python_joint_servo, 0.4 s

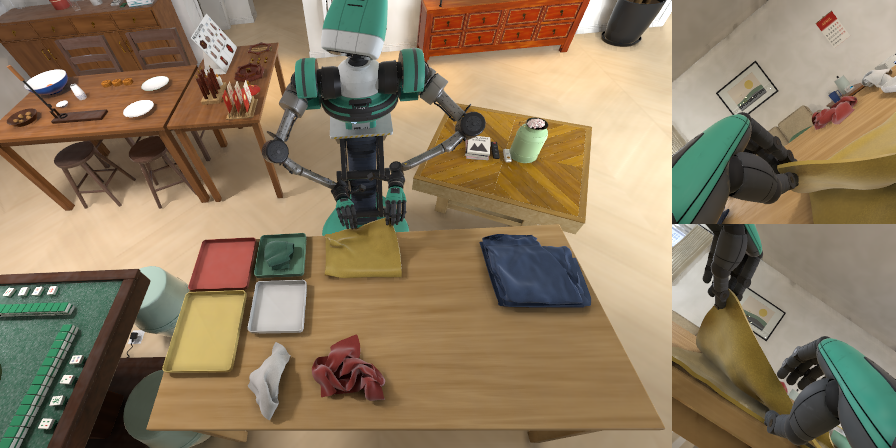R joints 62 32 -123 98 -57 -87 130, 468 -53 42, 85 18 -50, 49 10 86, 40, tips 15 19 124, 21 74 125, 4 75 125, -12 75 121, -27 77 109. L joints 54 50 -92 117 -38 -64 103, 509 89 112, 69 -10 -72, -71 10 -69, 0, tips 15 -36 125, 23 -50 126, 3 -51 125, -12 -47 122, -28 -49 109. Torso joints 288. Base. Camera 1280 -20 1108, -61 -8 -79, -1 100 -9
right.servo_j([1.077, 0.556, -2.155, 1.708, -0.997, -1.516, 2.276])
right.gripper.move(0.040)
right.move_thumb(0.015, 0.019, 0.124)
right.move_index(0.021, 0.074, 0.125)
right.move_middle(0.004, 0.075, 0.125)
right.move_ring(-0.012, 0.075, 0.121)
right.move_little(-0.027, 0.077, 0.109)
left.servo_j([0.934, 0.864, -1.602, 2.036, -0.655, -1.114, 1.805])
left.gripper.move(0.000)
left.move_thumb(0.015, -0.036, 0.125)
left.move_index(0.023, -0.050, 0.126)
left.move_middle(0.003, -0.051, 0.125)
left.move_ring(-0.012, -0.047, 0.122)
left.move_little(-0.028, -0.049, 0.109)
torso.move(0.288)
base.move(0.000, 0.000, 0.000)

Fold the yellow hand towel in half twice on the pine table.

right.servo_j([1.093, 0.558, -2.129, 1.651, -0.985, -1.452, 2.313])
right.move_thumb(0.015, 0.019, 0.125)
right.move_index(0.021, 0.075, 0.125)
left.servo_j([0.936, 0.866, -1.601, 2.039, -0.648, -1.113, 1.800])
left.move_thumb(0.018, -0.060, 0.116)
left.move_index(0.020, -0.037, 0.120)
left.move_middle(0.004, -0.045, 0.123)
